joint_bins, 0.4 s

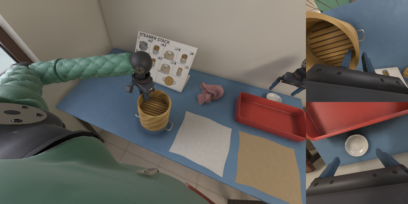R joints 81 42 -104 60 94 -69 18, 957 -472 94, 0 0 -100, 0 100 0, 110. L joints 39 61 -54 140 67 -100 44, 486 247 205, 0 0 -100, 43 90 0, 31. Torso joints 806. Base. Head 25 55. Camera 129 30 754, 51 24 -82, 42 -91 0

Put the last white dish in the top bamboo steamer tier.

127 128 128 128 128 128 128 255 130 128 129 129 131 126 129 78 128 128 128 128 128 128
